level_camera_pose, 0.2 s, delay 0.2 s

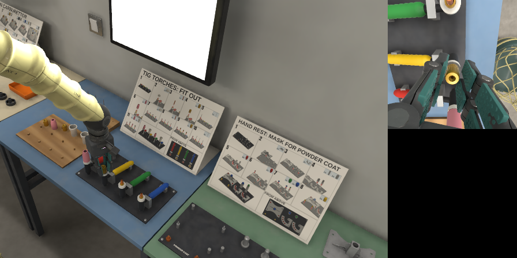R -236 911 831, 1 100 1, -81 2 -59, 23. Base. Camera 1026, 6 64 76, 100 -10 0
R441728458501600501419502441023 B500500500

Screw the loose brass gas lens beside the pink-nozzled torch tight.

R441728458501600501457501410023
